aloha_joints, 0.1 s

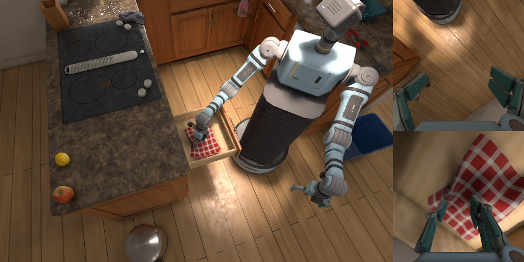R joints 27 24 69 21 -90 -92, 455 -380 772, 13 -2 -99, -98 12 -13, 50. L joints 66 0 45 0 -112 0, 552 212 957, 0 0 -100, 0 100 0, 120. Torso joints 351. Camera 923 -159 1970, -39 -20 -90, -45 89 0
[1.154, 0.000, 0.792, 0.000, -1.946, -0.001, 1.00, 0.478, 0.416, 1.202, 0.373, -1.573, -1.600, 0.41, 0.351]

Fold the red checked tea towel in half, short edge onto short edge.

[1.153, -0.001, 0.794, -0.001, -1.947, -0.001, 1.00, 0.440, 0.448, 1.250, 0.403, -1.604, -1.740, 0.41, 0.351]
